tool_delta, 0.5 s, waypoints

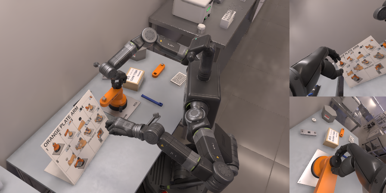R -84 1237 1259, 0 100 0, 58 0 81, 43, tips 16 17 124, 24 75 126, 6 76 126, -10 43 56, -22 42 51. L -70 1052 776, -49 85 21, 78 53 -33, 30, tips 15 -24 124, 24 -69 126, 6 -69 125, -10 -40 66, -22 -40 59. Base. Camera 1423, 5 73 69, 100 -7 0

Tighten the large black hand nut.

R500500499500499406517t499492500i499510500m500508500r500498506l501498505 L500500500500500500500t500500501i501500500m500500500r500500500l500500500 B500500500
